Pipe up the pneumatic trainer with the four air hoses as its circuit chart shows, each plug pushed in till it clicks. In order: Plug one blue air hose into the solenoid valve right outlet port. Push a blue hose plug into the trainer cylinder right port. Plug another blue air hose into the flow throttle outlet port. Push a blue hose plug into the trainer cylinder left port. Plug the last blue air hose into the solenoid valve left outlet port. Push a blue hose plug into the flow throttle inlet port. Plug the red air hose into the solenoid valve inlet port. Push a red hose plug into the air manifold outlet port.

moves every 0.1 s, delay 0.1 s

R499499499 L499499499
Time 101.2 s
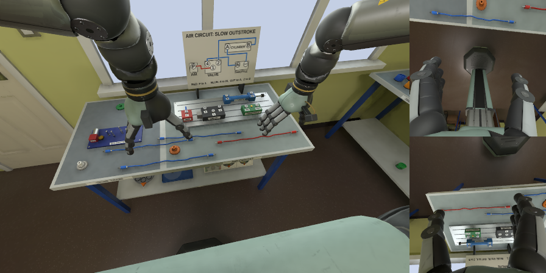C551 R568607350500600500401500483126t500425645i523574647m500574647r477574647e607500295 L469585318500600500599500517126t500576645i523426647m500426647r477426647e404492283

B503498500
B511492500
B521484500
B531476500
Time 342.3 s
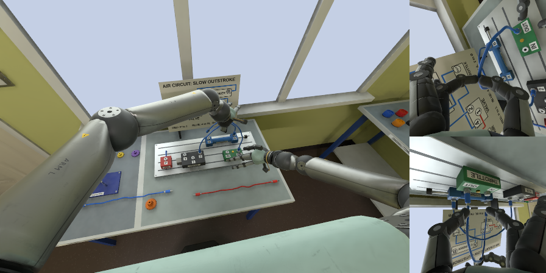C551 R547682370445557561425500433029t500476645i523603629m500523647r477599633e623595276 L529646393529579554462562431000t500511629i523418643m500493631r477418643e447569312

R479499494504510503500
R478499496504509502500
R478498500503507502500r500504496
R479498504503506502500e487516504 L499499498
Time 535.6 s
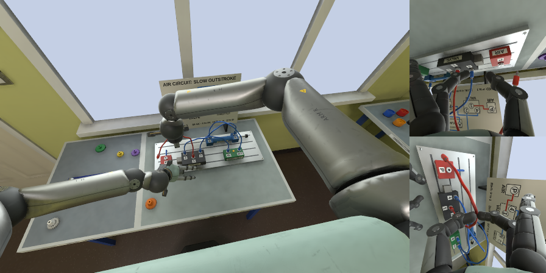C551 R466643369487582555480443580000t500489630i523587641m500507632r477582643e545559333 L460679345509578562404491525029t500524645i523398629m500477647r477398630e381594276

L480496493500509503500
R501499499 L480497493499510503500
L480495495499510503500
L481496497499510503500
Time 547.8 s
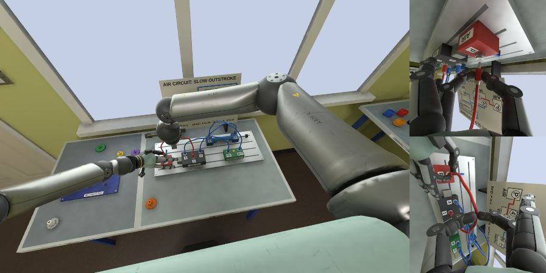C551 R462646370486582556481442580000t500489630i523587641m500507632r477582643e542561332 L445684367552561559424502565007t500514644i523419644m500490646r477422645e378591273

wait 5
R501500499 L501500499
R501501499 L502501499
R501502498 L502502499
R502502498 L501502499
R502502499e502509499 L501502499
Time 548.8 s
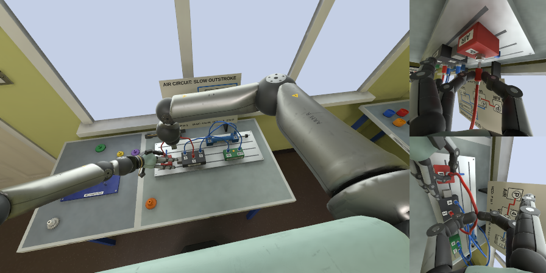C551 R462647369486582556481442579000t500489630i523587641m500507632r477582643e542562332 L445685367552561559424502565007t500514644i523419644m500490646r477422645e378592273

R501501499
R501501499 L502501499
R501500500 L501501499
R501501499 L501502499
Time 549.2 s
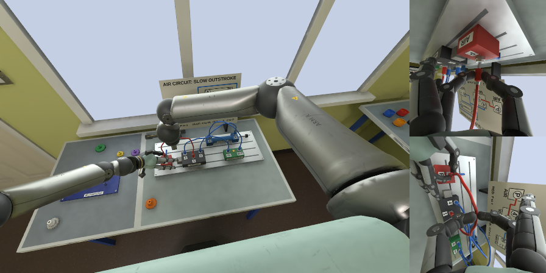C551 R462648370486582556481443580000t500489630i523587641m500507632r477582643e542564332 L445686367552561559424502565007t500514644i523419644m500490646r477422645e378592273

R501501499 L501502499
R502501499
R502501499 L501502499
hold
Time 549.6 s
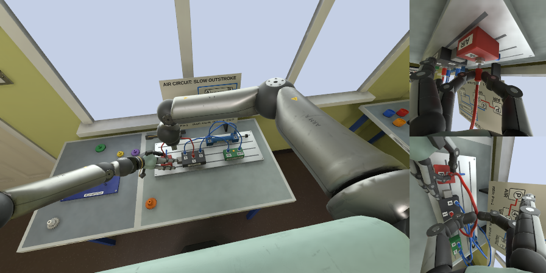C551 R462649370486582556481442579000t500489630i523587641m500507632r477582643e542565332 L445687367552561559424502565007t500514644i523419644m500490646r477422645e379593273

hold
hold
L501502499
L501504499
R501500499 L501506499
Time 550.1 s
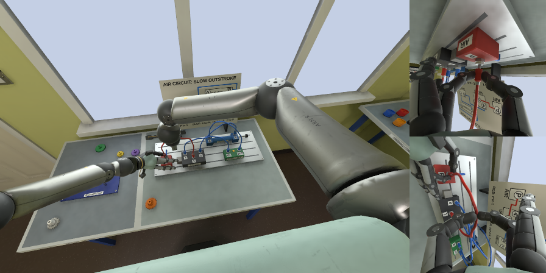C551 R462649370486582556481442579000t500489630i523587641m500507632r477582643e542565332 L445688368552561559424502565007t500514644i523419644m500490646r477422645e379593274

L501506499
R502500499 L500506499
L500507498
R501501500 L500509498
